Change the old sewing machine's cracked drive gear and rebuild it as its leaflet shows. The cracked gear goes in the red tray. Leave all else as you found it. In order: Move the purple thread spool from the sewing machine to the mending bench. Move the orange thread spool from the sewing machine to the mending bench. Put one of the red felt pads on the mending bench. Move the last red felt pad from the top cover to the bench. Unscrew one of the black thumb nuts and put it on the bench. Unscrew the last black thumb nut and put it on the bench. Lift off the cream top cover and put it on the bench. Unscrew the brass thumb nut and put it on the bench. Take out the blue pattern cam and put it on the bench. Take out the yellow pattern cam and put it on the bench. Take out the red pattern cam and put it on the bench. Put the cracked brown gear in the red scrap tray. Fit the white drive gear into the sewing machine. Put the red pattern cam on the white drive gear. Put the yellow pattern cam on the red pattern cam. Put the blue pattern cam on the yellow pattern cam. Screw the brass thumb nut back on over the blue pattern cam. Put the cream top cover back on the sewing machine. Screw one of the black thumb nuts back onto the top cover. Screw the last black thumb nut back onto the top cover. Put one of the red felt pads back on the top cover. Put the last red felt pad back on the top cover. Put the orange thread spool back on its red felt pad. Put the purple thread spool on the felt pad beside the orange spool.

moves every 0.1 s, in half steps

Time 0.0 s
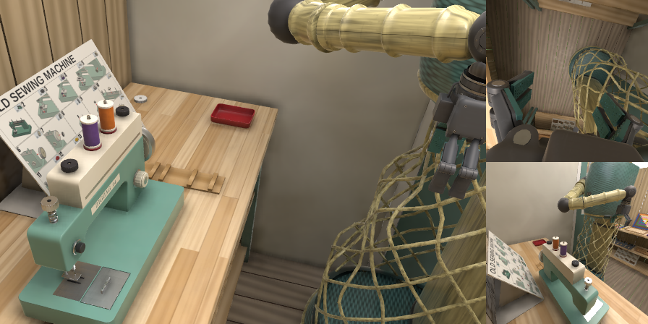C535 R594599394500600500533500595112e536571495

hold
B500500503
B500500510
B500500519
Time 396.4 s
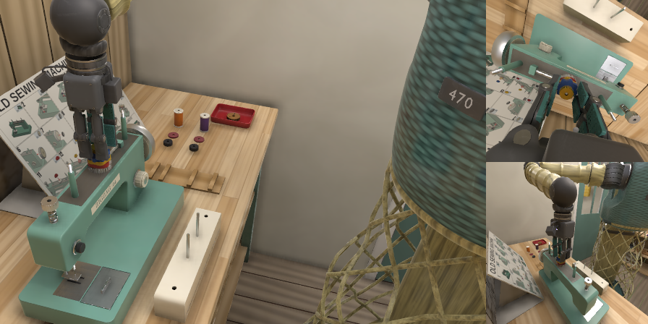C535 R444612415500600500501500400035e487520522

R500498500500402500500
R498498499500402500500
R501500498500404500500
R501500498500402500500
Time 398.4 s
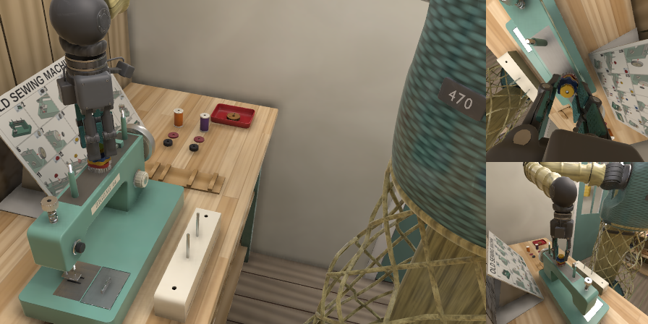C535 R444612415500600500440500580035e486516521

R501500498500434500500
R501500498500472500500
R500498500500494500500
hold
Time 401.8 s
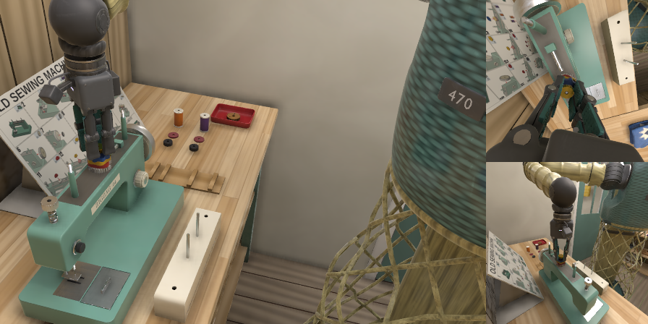C535 R443612415500600500554500416021e486515521

R502500501500598500500
R502500501500600500500
R502500501500598500500
R502500501500598500500
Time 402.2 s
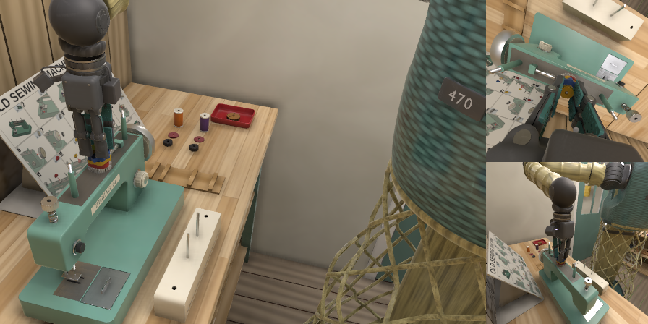C535 R443612415500600500481500402021e486515521

R502500501500598500500
R502500501500598500500
R502500501500598500500
R502500501500598500500
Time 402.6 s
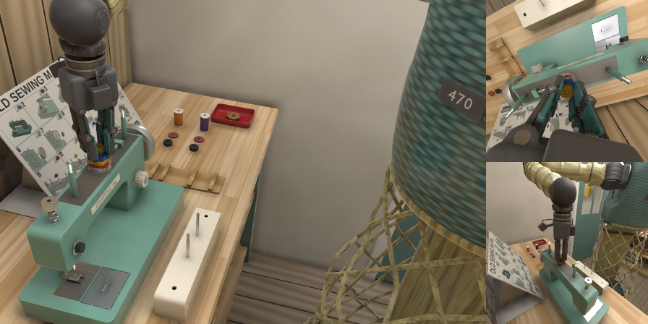C535 R443612415500600500419500441021e486515521

R502500501500598500500
R502498501500598500500
R502498501500572500500
R502498501500532500500
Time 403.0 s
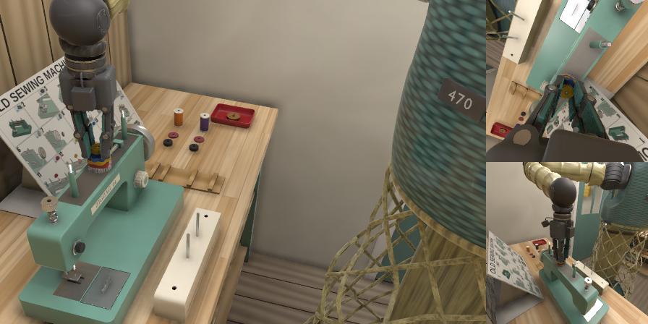C535 R443612415500600500400500497021e486515521

hold
hold
R502498501500500500515
R502498501500500500514
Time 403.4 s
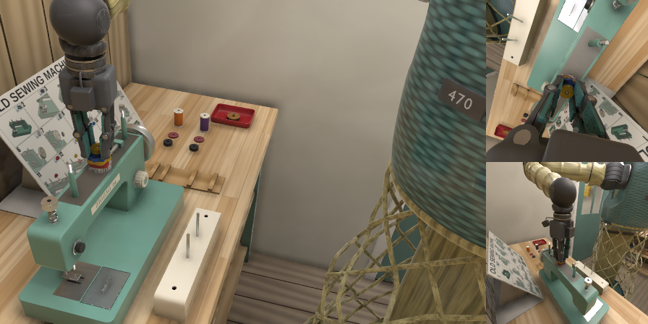C535 R444612416500600500400500499032e486515521

hold
hold
R501500498500488500500
R501500498500452500500
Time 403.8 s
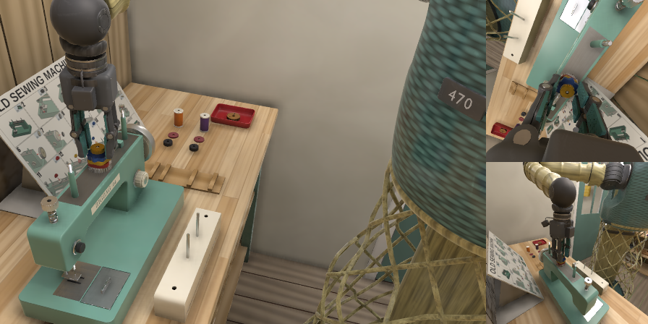C535 R444612416500600500400500490035e486515521

R501498498500418500500
R501498498500406500500
R501500498500402500500
R500500500500402500500
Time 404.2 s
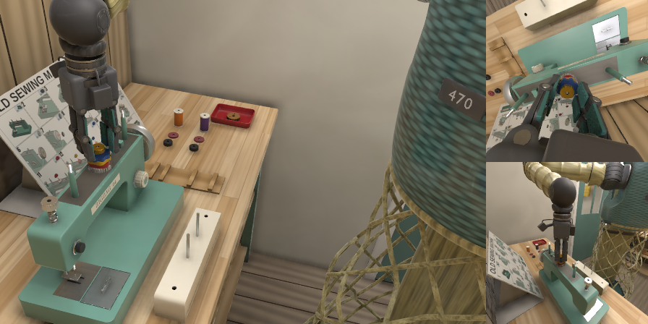C535 R444612416500600500432500427035e486514521

R500498500500402500500
R501498498500402500500
R501500498500402500500
R501500498500402500500
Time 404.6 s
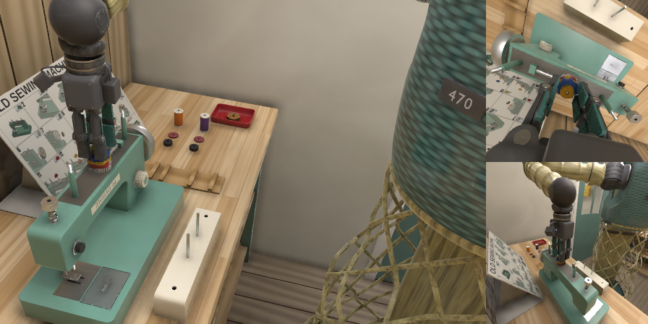C535 R443613416500600500501500400035e485513520

R501498498500402500500
R501498498500402500500
R503500499500402500500
R503500499500402500500
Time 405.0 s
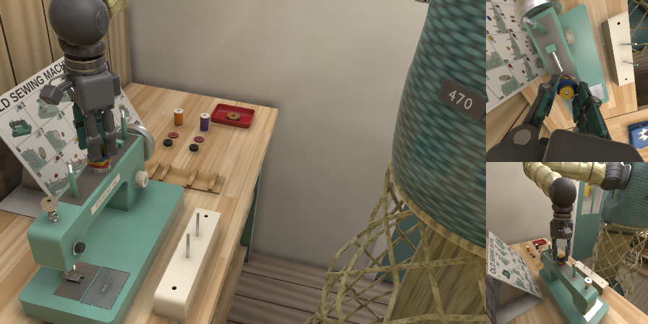C535 R444613415500600500569500428035e485512520

R501500498500404500500
R501498498500402500500
R502500501500402500500
R503500499500402500500
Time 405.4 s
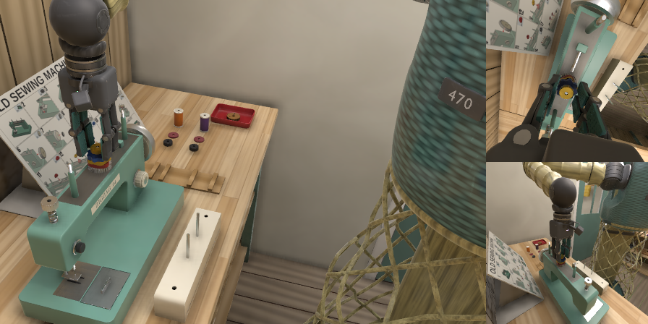C535 R444613416500600500600500495035e485511520

R503498499500402500500
R501498498500404500500
R501500498500402500500
R501500498500402500500
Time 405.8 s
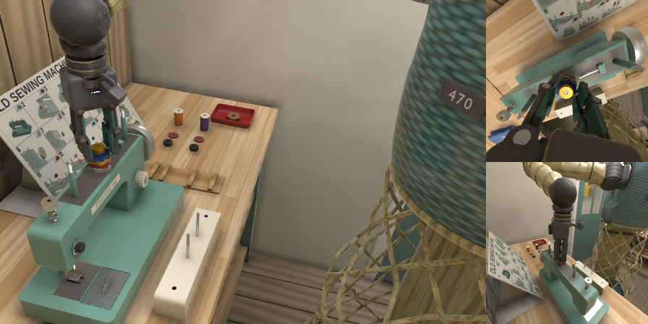C535 R444613415500600500576500565035e484510519

R501498498500404500500
R500498500500402500500
R500498500500402500500
R501498498500402500500
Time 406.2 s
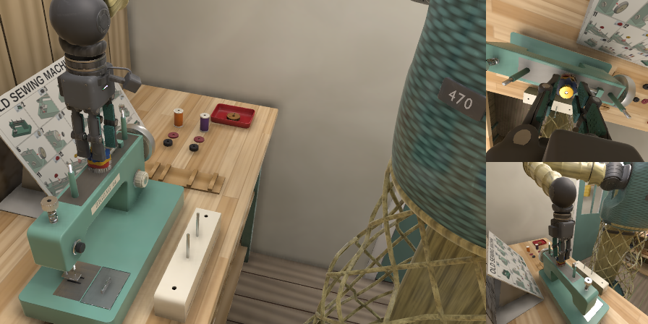C535 R444612415500600500511500599035e484509519

R501498498500402500500
R500500500500402500500
R500500500500402500500
R501500498502404501500
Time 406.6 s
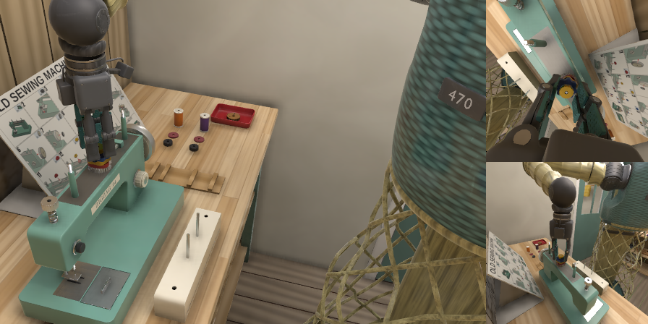C535 R443612416500600500440500580035e484508519

R501498498502434501500
R503498499500472500500
hold
hold
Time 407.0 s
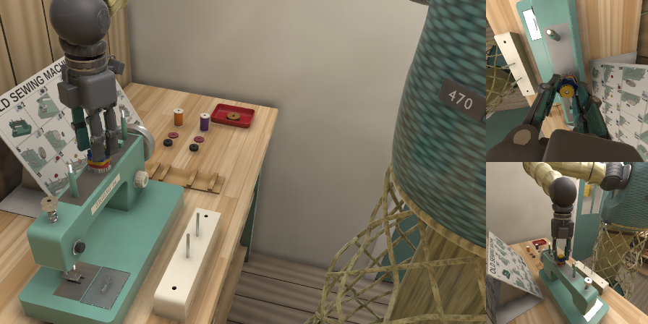C535 R444612416500600500424500565035e484507518

R498500499
R497500497500500500477
hold
hold
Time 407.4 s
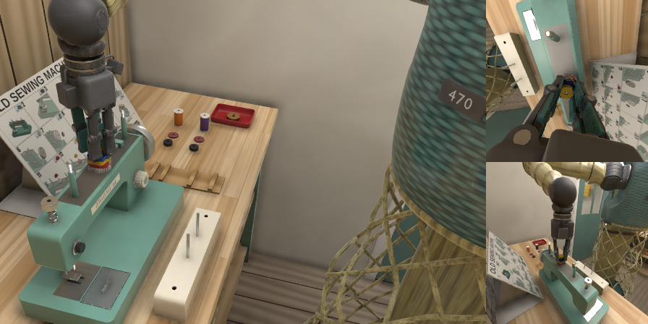C535 R443612415500600500424500565021e484507518

hold
hold
hold
R500500500
R500500500500508500500
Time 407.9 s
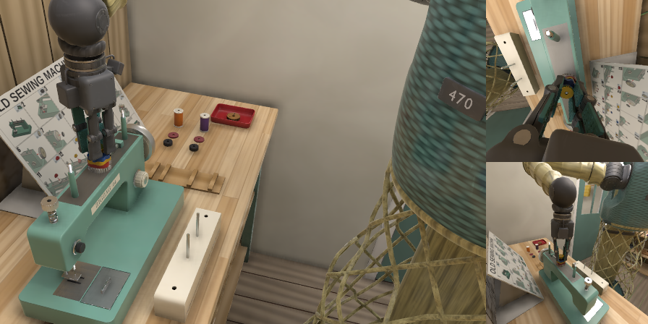C535 R443612415500600500425500566021e484507518

R500500500500542500500
R500500500500578500500
R500500500500596500500
R500500500500598500500
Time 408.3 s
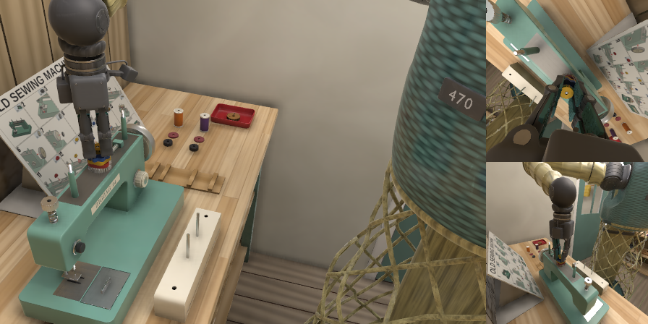C535 R443612415500600500475500597021e484507518

R500500500500598500500
R500500500500598500500e501506503
R500500500500598500500
R500500500500598500500
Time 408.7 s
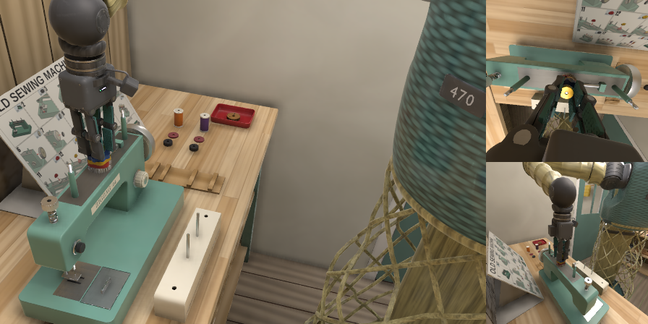C535 R443612415500600500548500588021e484508519

R500500500500598500500
R500500500500600500500
R500500500500600500500e500508500
R500500500500598500500
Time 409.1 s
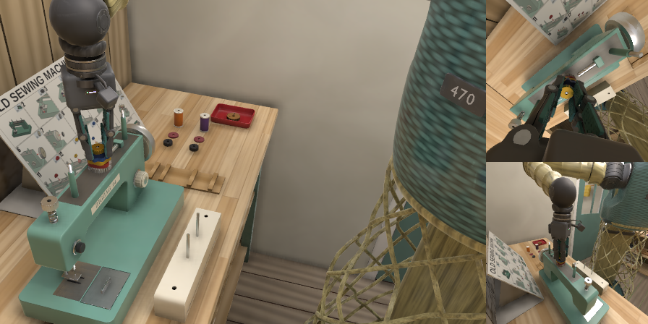C535 R443612415500600500595500531021e484509519

R500500500500596500500
R500500500500598500500
R498500499500598500500
R498500499500598500500
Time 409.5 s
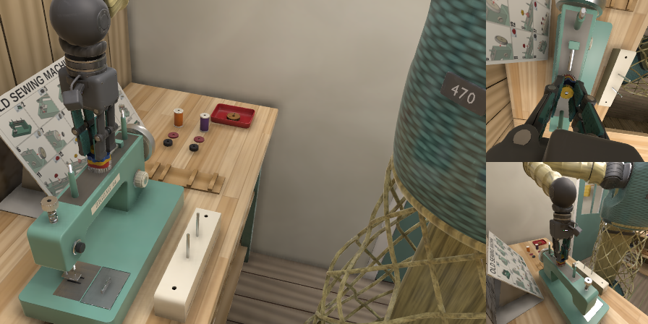C535 R444613415500600500590500457021e484509519

R498500499500598500500e500506500
R498500499500598500500
R498500499500598500500
R498500499500598500500
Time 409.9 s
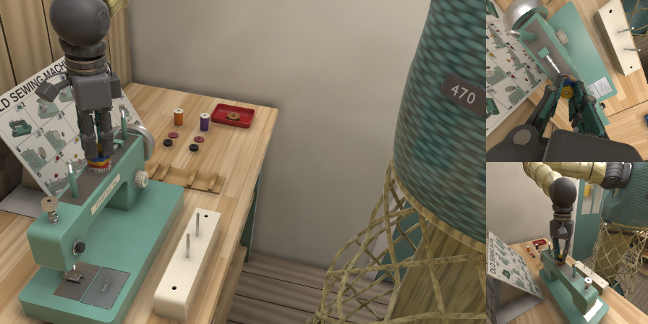C535 R444613415500600500537500407021e484510519

R498500499500598500500
R498500499500598500500
R498500499500598500500e502506501
R498500499500598500500
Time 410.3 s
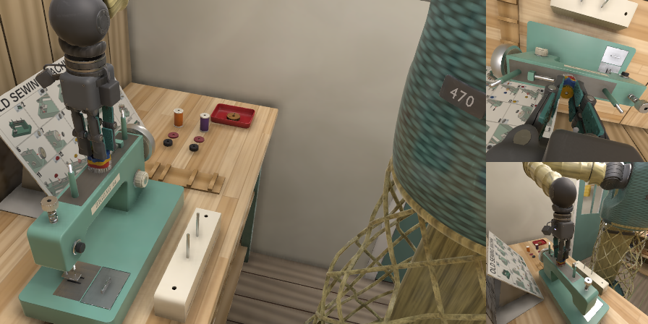C535 R444613415500600500463500407021e484510519

R498500499500598500500
R498500499500598500500
R498500499502598501500
R498500499502598501500
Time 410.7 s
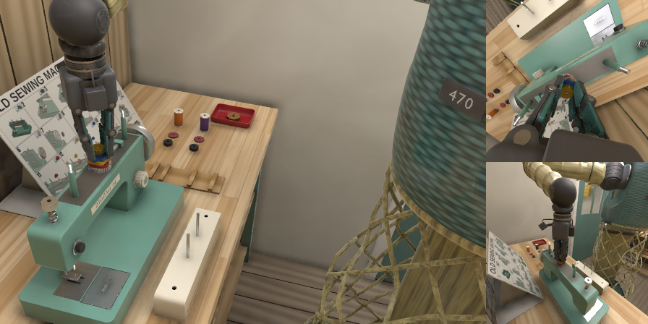C535 R444613415500600500409500458021e484511519

R498500499500598500500
R498500499500572500500
R498500499500530500500
hold
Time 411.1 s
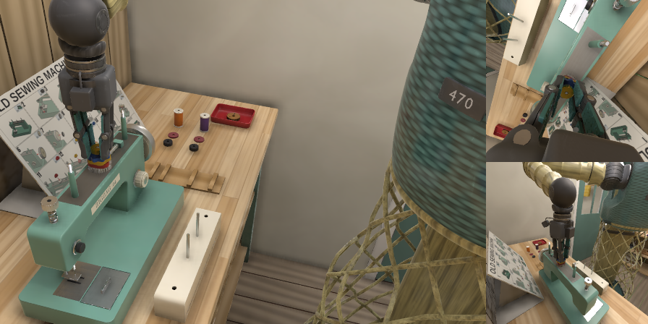C535 R443613415500600500400500498021e484511519

hold
R498500499502500501515
R498500499502500501514
hold
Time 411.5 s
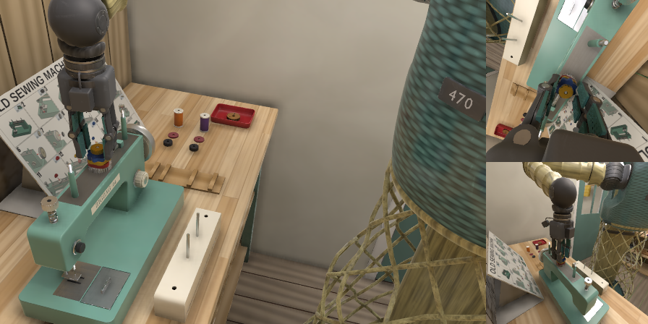C535 R443613415500600500400500499035e484511519

hold
R503498499500490500500
R503498499500454500500
R503498499500418500500e503506503
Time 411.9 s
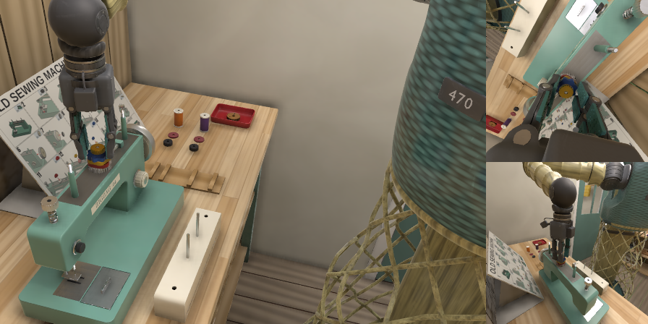C535 R443613415500600500403500475035e484511519

R501498498500404500500
R500500500500402500500
R501498498500402500500
R503498499500402500500
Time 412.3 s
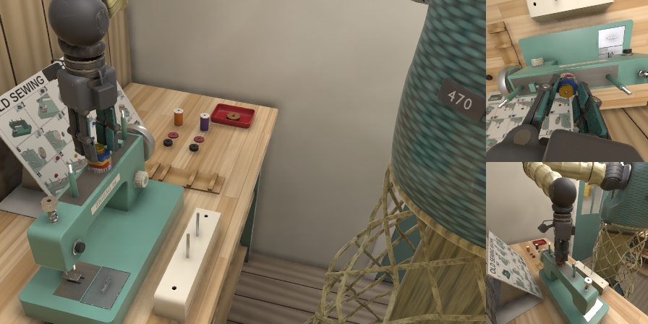C535 R443612415500600500447500415035e484511519

R503500499500402500500
R501500498500402500500
R501500498500402500500
R500500500500402500500e500504500
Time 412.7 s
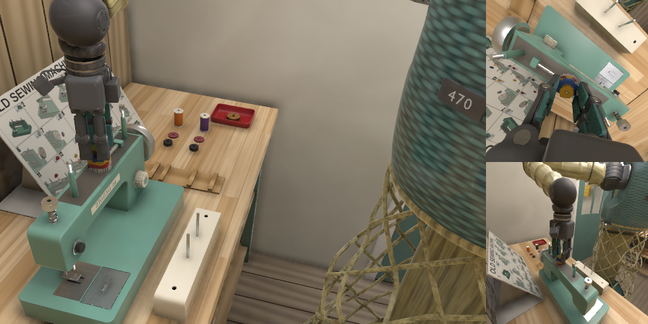C535 R443613415500600500520500402035e484510519

R500500500500404500500
R503500499500404500500
R501500498500402500500
R501498498500402500500
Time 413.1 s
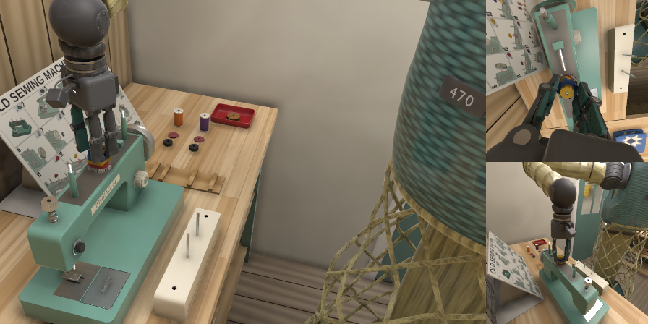C535 R443613415500600500581500442035e484510519

R500498500500402500500
R502500501500402500500e500502500
R501500498500402500500
R501500498500402500500
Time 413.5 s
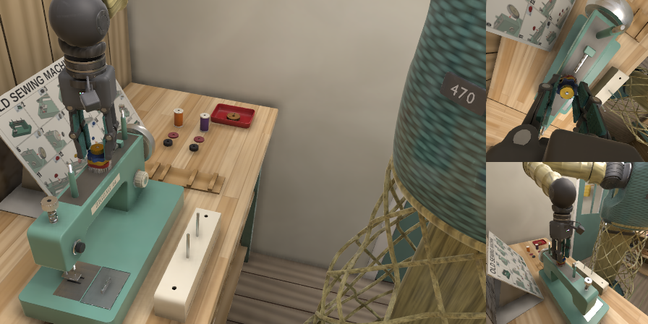C535 R443613415500600500599500513035e484509519

R501498498500402500500
R502498501500402500500
R502498501500402500500e502502501
R502500501500402500500
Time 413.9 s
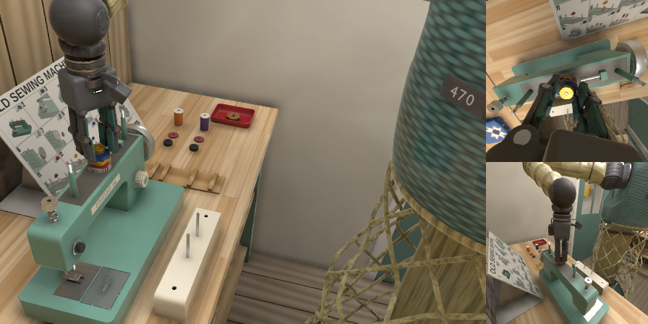C535 R443613416500600500563500578035e484509519

R500498500502402501500
R499498497502402501500
R501500498500402500500
R501500498500402500500
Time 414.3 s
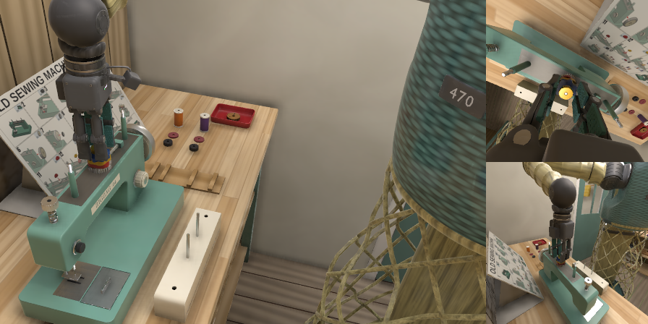C535 R443613416500600500492500600035e484508518

R500498500500402500500e500502500
R501498498500402500500
R501498498500404500500
R503498499500432500500
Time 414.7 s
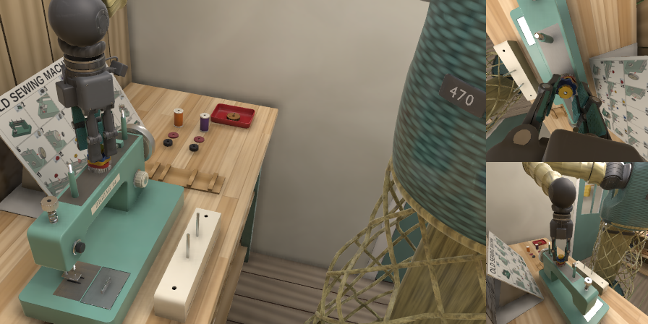C535 R443613416500600500428500570035e484507518

R503498499500474500500
hold
hold
R501500498
R503500499500500500477
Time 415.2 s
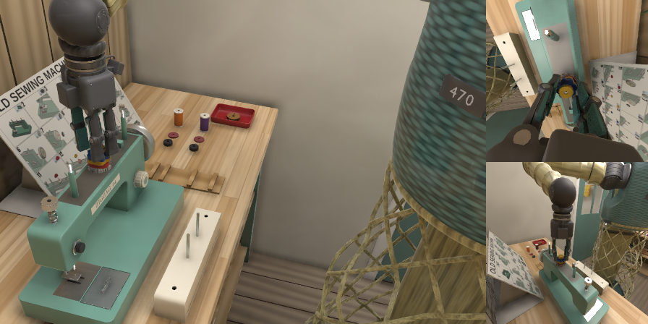C535 R443613416500600500425500566035e484507518

hold
hold
hold
hold
hold
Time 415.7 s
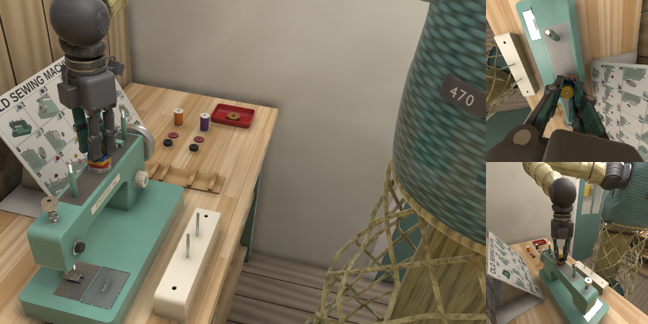C535 R444613415500600500425500566021e484507518

R501500498502528501500
R501498498502558501500
R501498498500568500500
R501498498500568500500
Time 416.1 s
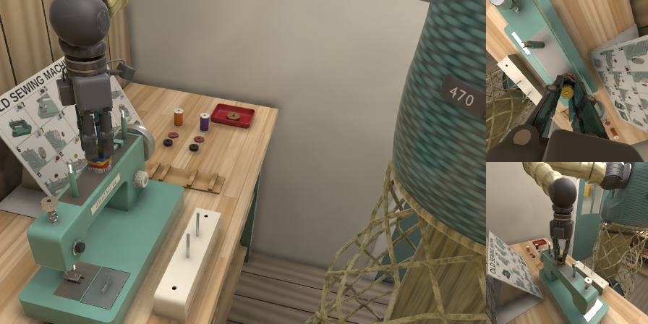C535 R444613415500600500458500591021e483507518

R502498501500568500500
R502498501500568500500
R502498501500568500500
R501498498500568500500
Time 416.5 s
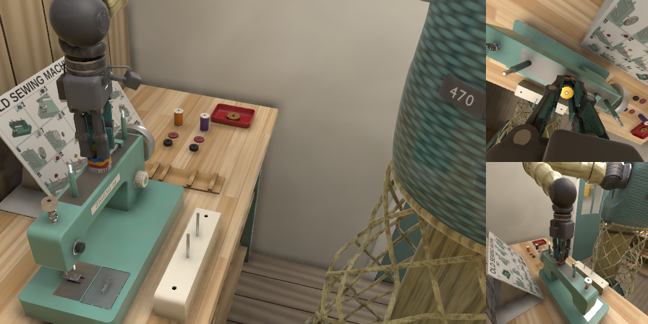C535 R444613415500600500509500600021e484507518

R501498498500568500500e501508503
R501498498500568500500
R500498500500568500500
R500498500500568500500
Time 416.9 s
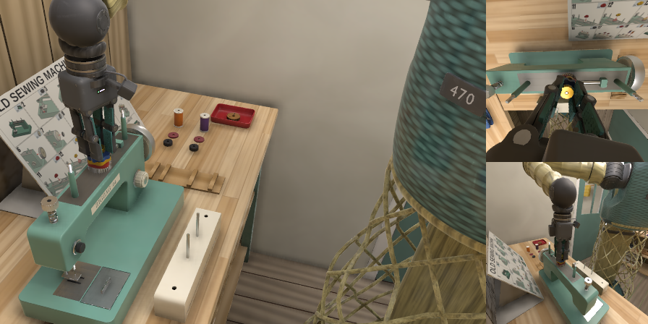C535 R444613415500600500557500582021e484508519

R501498498500568500500
R501498498500568500500
R501498498500568500500
R501498498502568501500
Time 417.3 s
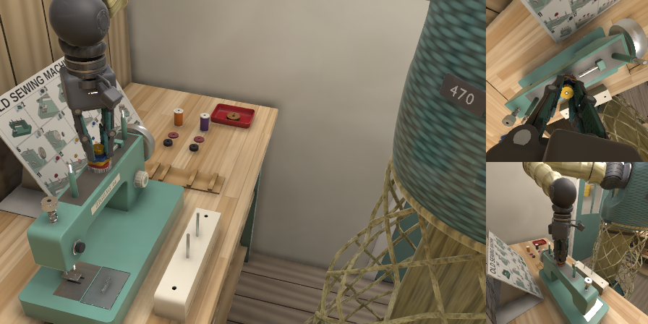C535 R444613415500600500590500543021e484508519

R501498498502568501500
R501498498500568500500
R501498498500570500500
R500498500500564500500e503508503
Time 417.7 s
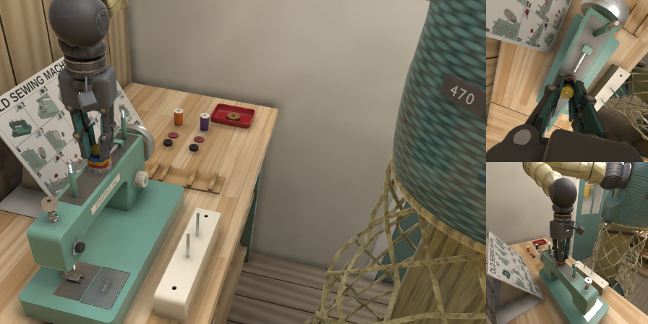C535 R443613415500600500600500492021e483508518

R501498498500540500500
hold
hold
hold
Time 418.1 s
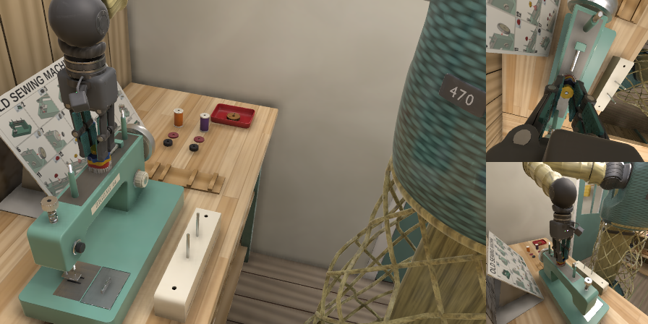C535 R443613415500600500598500481021e484509519

R501498498500528500500
R501498498500558500500
R500498500500568500500
R500498500500568500500
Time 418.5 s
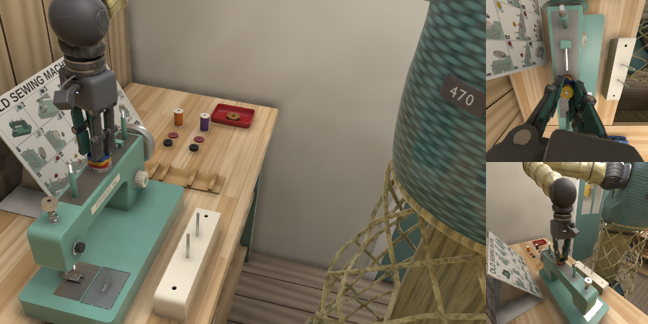C535 R443613415500600500582500443021e484509519

R503498499500570500500
R503498499500564500500
R503498499500538500500
R503498499500514500500
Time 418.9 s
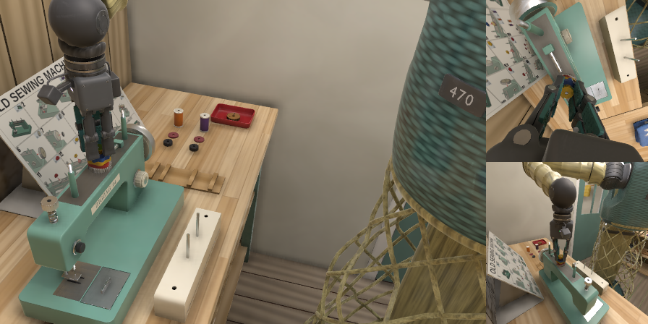C535 R443613415500600500557500418021e484509519

hold
hold
R501498498500530500500
R501498498500558500500
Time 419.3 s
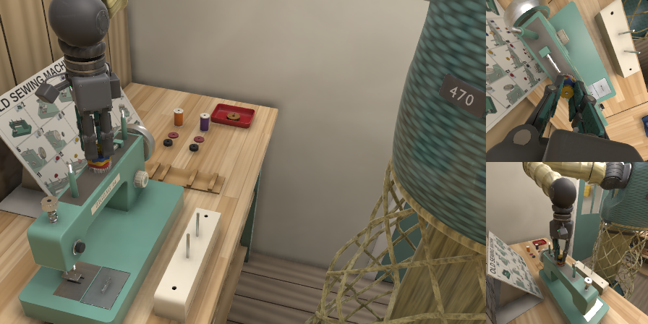C535 R443613415500600500543500410021e484509519

R501498498500568500500
R503498499500568500500e503508503
R503498499502568501500
R503498499500564500500
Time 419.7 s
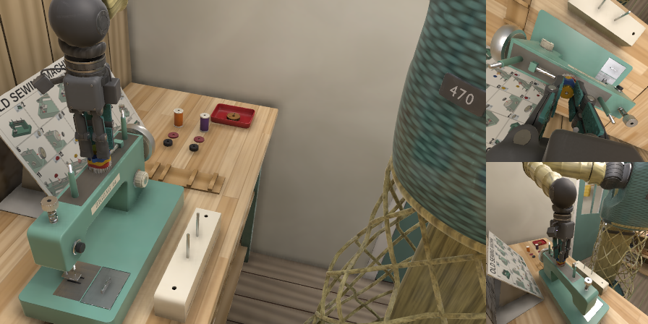C535 R443613415500600500493500400021e484510519

R503498499500540500500
hold
R503498499500504500500
hold
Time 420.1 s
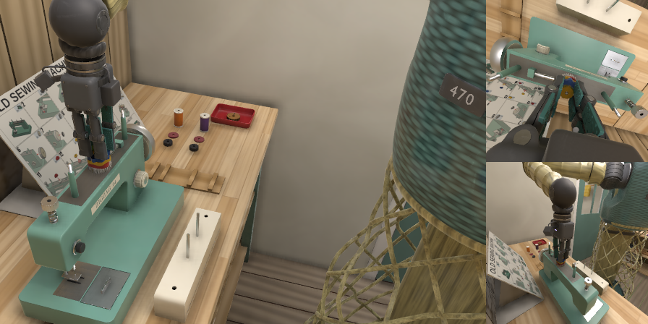C535 R443613415500600500481500402021e484510519

hold
R501498498500512500500
R501498498500520500500
R501498498500516500500
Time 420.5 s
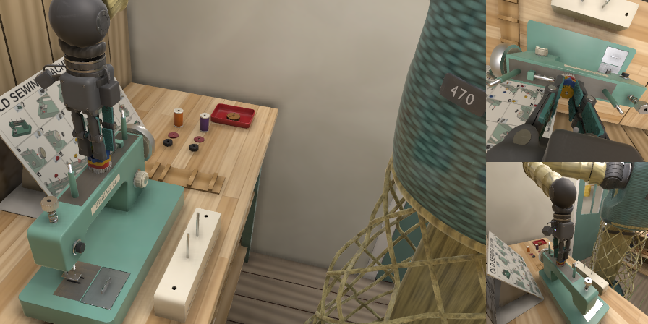C535 R443613415500600500472500404021e484510519

hold
hold
R503498499500530500500
R502498501500558500500
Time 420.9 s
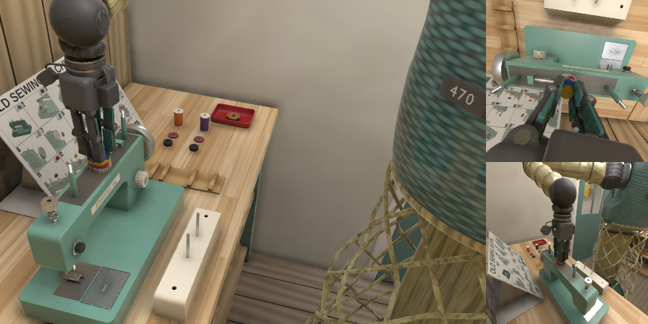C535 R443613415500600500457500410021e484510519

R502498501500568500500
R503498499502570501500
R503498499502572501500
R501498498500568500500
